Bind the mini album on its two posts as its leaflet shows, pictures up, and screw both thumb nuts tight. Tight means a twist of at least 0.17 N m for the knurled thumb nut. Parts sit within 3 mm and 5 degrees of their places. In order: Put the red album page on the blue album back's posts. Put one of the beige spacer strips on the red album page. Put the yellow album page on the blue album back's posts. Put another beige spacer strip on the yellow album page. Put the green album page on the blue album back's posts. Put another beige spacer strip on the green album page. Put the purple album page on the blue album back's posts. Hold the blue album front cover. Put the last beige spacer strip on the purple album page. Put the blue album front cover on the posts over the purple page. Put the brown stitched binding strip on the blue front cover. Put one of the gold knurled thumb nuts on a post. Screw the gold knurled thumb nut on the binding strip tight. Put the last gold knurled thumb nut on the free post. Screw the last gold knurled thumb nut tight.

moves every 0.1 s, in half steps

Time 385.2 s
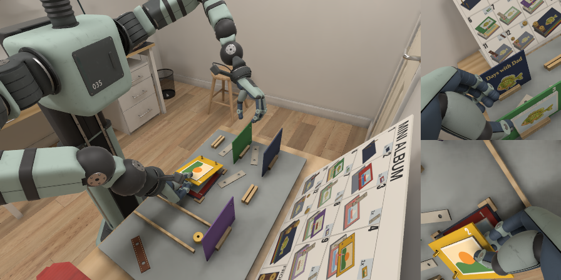C539 R477620357552526582493596475001t512532604i517545606m504545604r490544603e395556302 L520605401479590463417504556030t512482604i517439605m503440605r489439602e491531494

R496514502499500503500t500503499i500498499m500499499r500499500
R497510504499502503500t500499500i500501500m500501500r500501500
R499504503
Ri500501500m500501500r500502500
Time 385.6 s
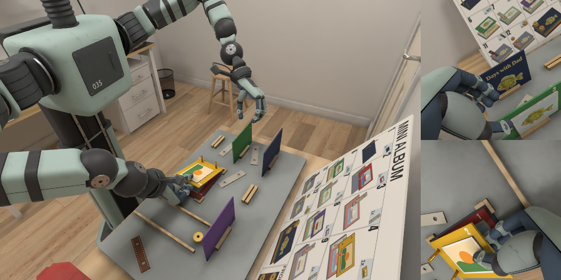C539 R477623357552527581491596474004t513530604i518547606m503546605r490545603e396556302 L520605401479590463417504556030t512482604i517439605m503440605r489439602e491531494

R498500501t500499500i500501500m500502500
Rt500497500i500503500m500503500r500503500
Ri500503500m500503500r500503500
hold
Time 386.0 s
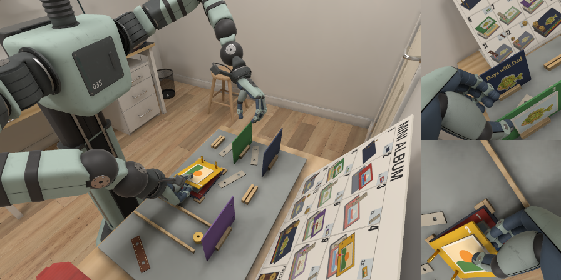C539 R477623357552527581491596474009t512527604i518550606m503549604r490548603e396556302 L520605401479590463417504556030t512482604i517439605m503440605r489439602e491531494

Rt500500499
Rt500501500m500501500r500501500
hold
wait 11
R498498501496500502500
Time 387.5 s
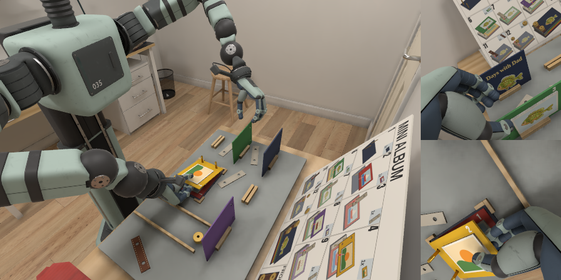C539 R477623357552527581491596474009t512528604i518550606m503550604r490549603e396556302 L520605401479590463417504556030t512482604i517439605m503440605r489439602e491531494

R496498500494502505500
R496496500490502512500
R495496498486504516500
R494498496478506520500e538480510
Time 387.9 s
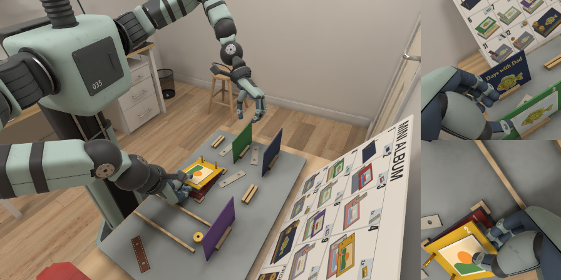C539 R476623356551536578483593468009t512528604i518550606m503550604r489549603e399554303 L520605401479590463417504556030t512482604i517439605m503440605r489439602e491531494

R492502497473504522500
R492502497473504522500
R490502494473504522500
R490500489476502519500
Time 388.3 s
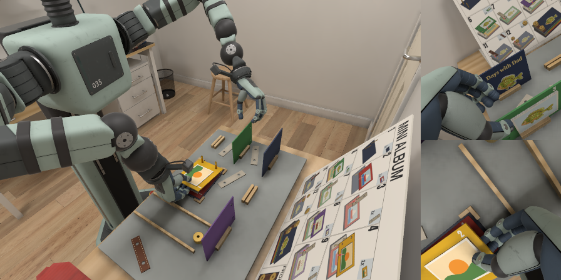C539 R475624355546558568468582452009t512528604i518550606m503550604r489549603e409548306 L520605401479590463417503556030t512482604i517439605m503440605r489439602e491530494

R490496489476498514500t500502500i500496499m500500501r500498499
R488492495476492510500t500504500m500497501
R487488506477484507500t500504499i500496499m500499500r500498500
R489484523474472502500t500501500i500499500m500499500
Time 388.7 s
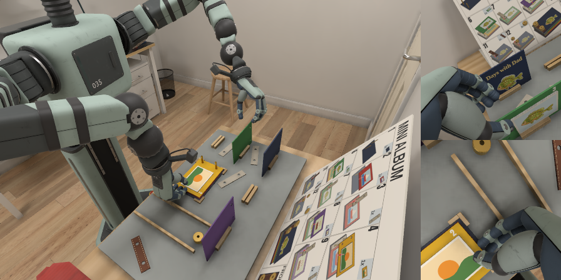C539 R472623353537572559465569437004t513531604i518547605m503549605r489548602e416543310 L520605401479590463417504556030t512482604i517439605m503440605r489439602e491530494

R493478539470462499500m500499500e552450546
R493474555468452498500t500504499i500498500m500498500e560430567
R493472563467446496500t500500501i500500501m500499500e561422584
R495474567464442495500t500502500i500499500e560428595
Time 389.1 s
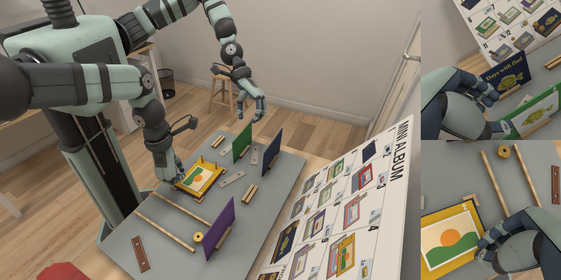C539 R471619363520584550491553415001t513533604i518546605m503547605r490547602e428530323 L520605401479590463417504556030t512482604i517439605m503440605r489439602e491531494

R500480563464444495500t500499501i500501500m500499500e555444598
R508486561467444496500e549450609
R515488562467442496500t500499500e543460615
R524490562464442495500
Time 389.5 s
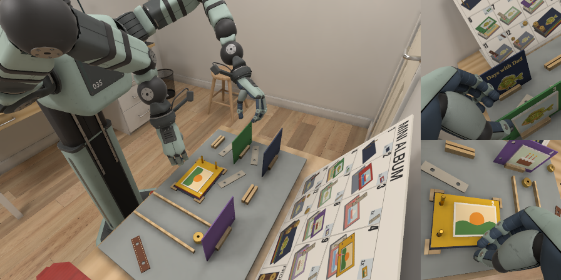C539 R472616376505595532530529409002t512532605i518546605m503547605r490547602e439518346 L520605401479590463417504556030t512482604i517439605m503440605r489439602e491530494

R530492561464442495500
R540494558468446494500
R548496557471450494500
R561496552476462496500
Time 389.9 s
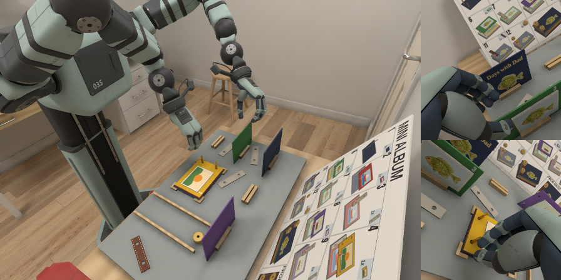C539 R481615388500600509564507424002t512532605i518547605m503546605r490547602e444517367 L520605401479590463417504556030t512482604i517439605m503440605r489439602e491531494

R572496547483472497500e518528554
R578504540490482498500e520538537
R573512531496490497500e524548526
R560518517e523550515
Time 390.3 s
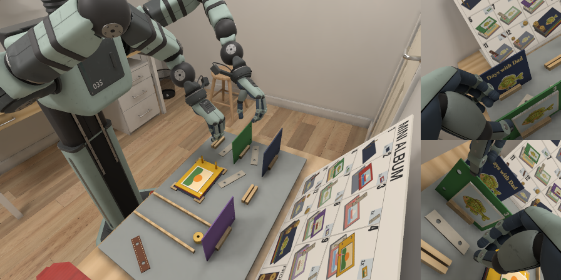C539 R497616396500600500575500434002t512532605i518547605m503546605r490547602e448524377 L520605401479590463417504556030t512482604i517439605m503440605r489439602e491530494

R542522508e518544509
R523520502
R507514501500500500500
R499508498
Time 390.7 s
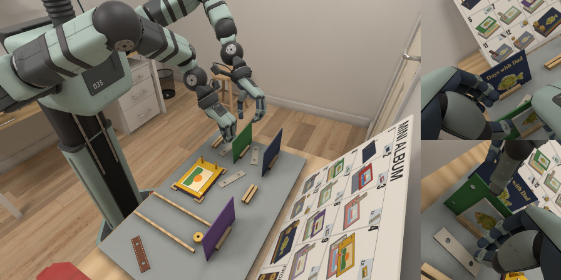C539 R504620397500600500575500434002t512532605i518547605m503546605r490547602e451530378 L520605401479590463417504556030t512482604i517439605m503440605r489439602e491530494

hold
hold
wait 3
R495498498
hold
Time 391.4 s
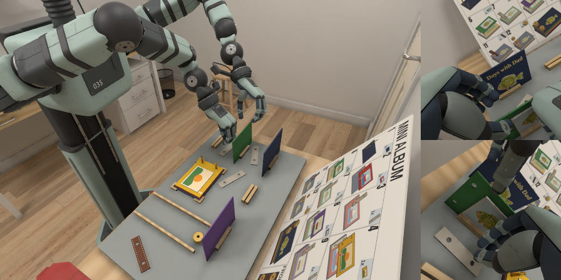C539 R503621397500600500575500434002t512532605i518547605m503546605r490547602e451531378 L520605401479590463417504556030t512482604i517439605m503440605r489439602e491530494

R496498497
hold
hold
R496510502
R495524503e510530497
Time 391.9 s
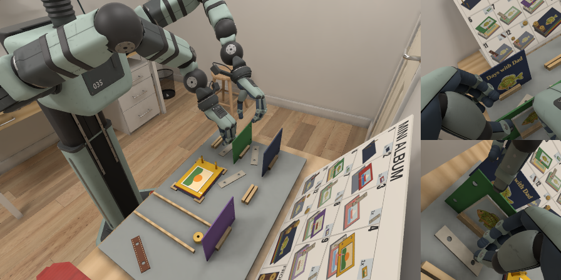C539 R503622397500600500575500434002t512532605i518547605m503546605r490547602e451531378 L520605401479590463417504556030t512482604i517439605m503440605r489439602e491530494

R495534503e513542494
R496536502502500499500e510536497
R498530501e508530503
R498520501e505520506
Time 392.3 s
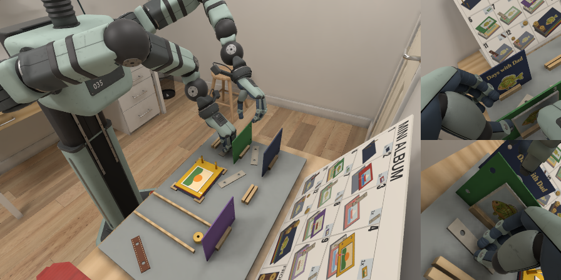C539 R503629398500600500575500434002t512532605i518547605m503546605r490547602e453538378 L520605401479590463417504556030t512482604i517439605m503440605r489439602e491530494

R495510498
R489506496
R483506493
R477506489
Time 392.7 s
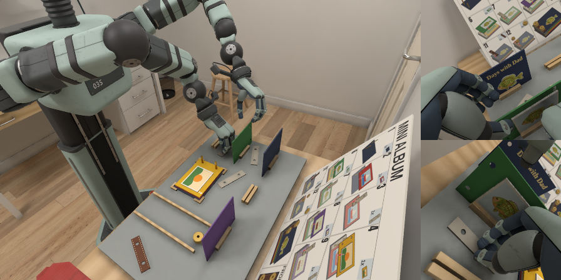C539 R502629397501600500575499434002t512532605i518546605m503546605r490547602e453538377 L520605401479590462417504556030t512482604i517439605m503440605r489439602e491531494

R474506488m500501500
R474504488i500501500
R474504488
R473506486e498494496
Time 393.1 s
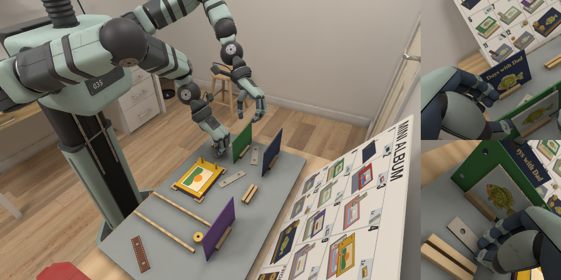C539 R498629395501600501575499434002t512532605i518546605m503547605r490547602e453537375 L520605401479590463417504556030t512482604i517439605m503440605r489439602e491531494

R474504488
R475504490m500500501
R480500492i499501501
R483494493
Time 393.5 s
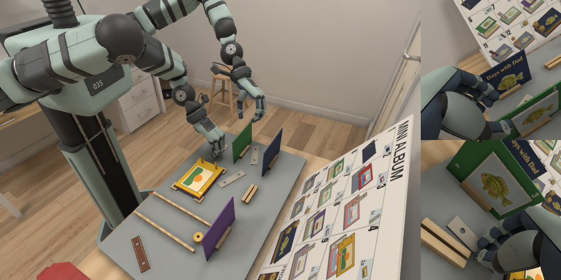C539 R494629394501600500575500434002t512532605i517547606m504546605r490547602e452535373 L520605401479590463417504556030t512482604i517439605m503440605r489439602e491531494

R491476495
R496458497
R497454499
R496462500
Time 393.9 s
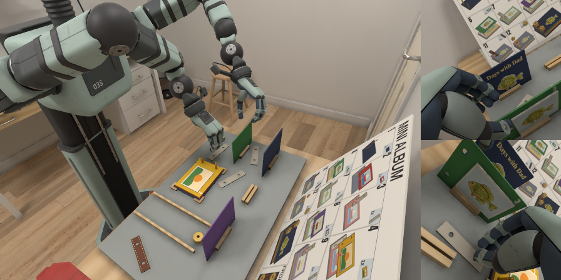C539 R493622393500600500575500434002t512532605i517547606m504547606r490547602e450530372 L520605401479590463417504556030t512482604i517439605m503440605r489439602e491531494

R496478500
hold
R499498498
hold
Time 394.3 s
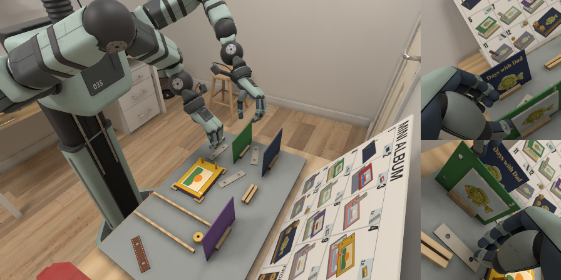C539 R494620393500600500575500434002t512532605i517547606m504547606r490547602e450528372 L520605401479590463417504556030t512482604i517439605m503440605r489439602e491531494

R497496499
R497482499
R498468496
R498456496e486466498
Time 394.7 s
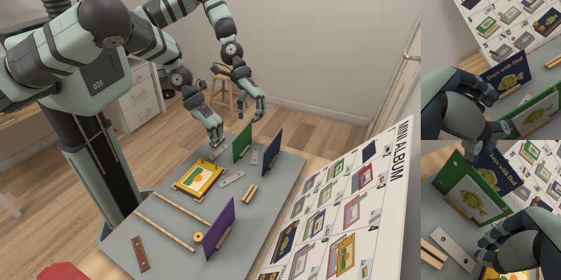C539 R494616393500600500575500434002t512532605i517547606m504547606r490547602e449526371 L520605401479590463417504556030t512482604i517439605m503440605r489439602e491531494

R497452495e480456505
R498452496
R500460496498500501500
hold
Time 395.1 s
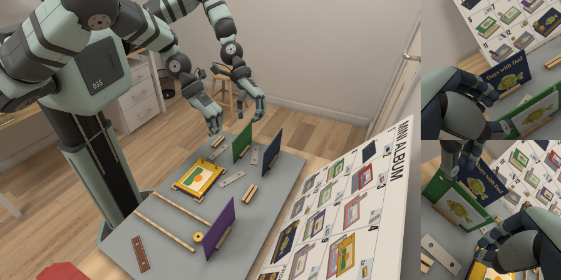C539 R494607392500600499575500434002t512532605i517547606m504547606r490547602e445518371 L520605401479590463417504556030t512482604i517439605m503440605r489439602e491530494

R500496496
hold
R497500499
hold
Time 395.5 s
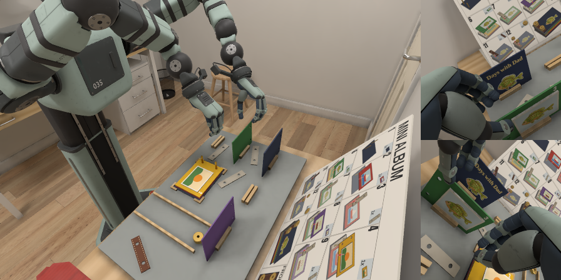C539 R494607392500600499575500434002t512532605i517547606m504547606r490547602e445518371 L520605401479590463417503556030t512482604i517439605m503440605r489439602e491530494

R496500500
hold
hold
hold
R497500499
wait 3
Rt500499500i501501500m500500499
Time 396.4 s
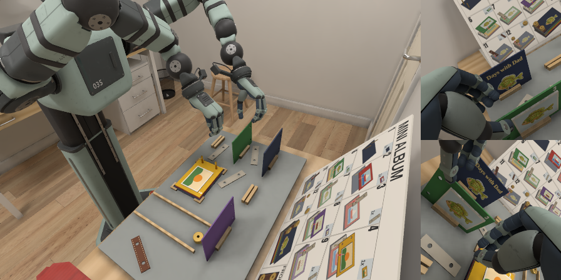C539 R494607392500600499575500434002t512532605i517547606m504547606r490547602e445518371 L520605401479590463417504556030t512482604i517439605m503440605r489439602e491530494

Rt500490502i500512502m500494494r500497498
Rt500477502i498526502m501487479r502487486
Rt500468500i497529500m502489466r503483468
Rt501471498i496527496m501497467r503491460
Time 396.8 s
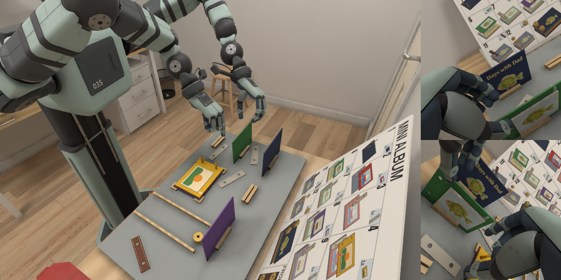C539 R494607392500600499575500434035t512506606i515575608m505533576r493531578e445518371 L520605401479590463417504556030t512482604i517439605m503440605r489439602e491530494

Rt501481498i497518496r500501470
Rt500488498m500502493r499503486
Rt500494498m500501497r499502495
hold
